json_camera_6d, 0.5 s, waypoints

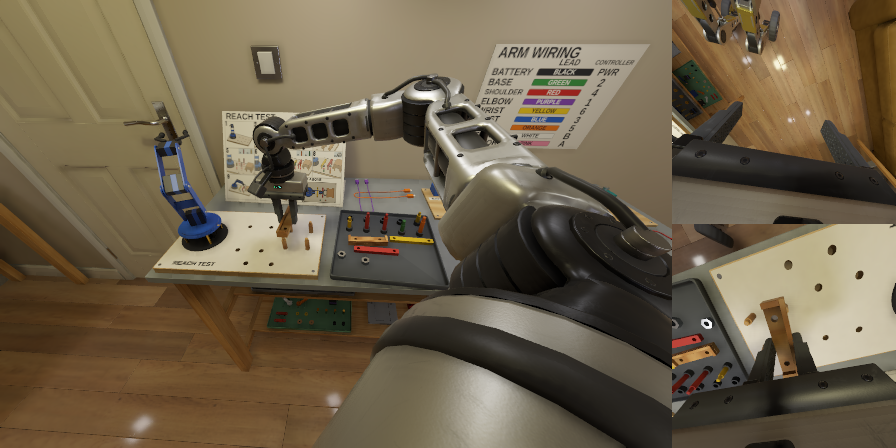R -125 -15 579, 0 77 64, -99 -7 9, 25. L -364 213 -81, 0 77 64, -67 48 -57, 110. Base. Head -48 40. Camera 455, 0 -77 -64
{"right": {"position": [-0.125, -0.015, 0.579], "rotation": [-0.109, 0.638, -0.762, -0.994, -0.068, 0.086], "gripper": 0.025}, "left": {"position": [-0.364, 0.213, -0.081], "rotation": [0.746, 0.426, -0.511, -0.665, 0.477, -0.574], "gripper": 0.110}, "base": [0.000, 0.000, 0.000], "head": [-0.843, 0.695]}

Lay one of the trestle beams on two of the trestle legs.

{"right": {"position": [-0.137, -0.005, 0.590], "rotation": [-0.057, 0.641, -0.766, -0.998, -0.034, 0.046], "gripper": 0.000}, "left": {"position": [-0.364, 0.213, -0.081], "rotation": [0.746, 0.426, -0.511, -0.665, 0.478, -0.574], "gripper": 0.110}, "base": [0.000, 0.000, 0.000], "head": [-0.842, 0.694]}
